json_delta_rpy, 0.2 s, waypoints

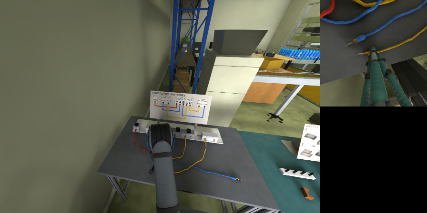R 385 258 15, -1 0 -100, 41 -91 0, 19. Base. Camera 27 184 860, 80 14 -58, 17 -99 0

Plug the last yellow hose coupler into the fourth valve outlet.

{"arm": {"position": {"x": 0.2, "y": -1.0, "z": -0.4}, "rotation": {"roll": 0.0, "pitch": -0.1, "yaw": 0.0}, "grip": 0.09}, "base": {"forward": 0.0, "left": 0.3, "turn_left": 0.0}}
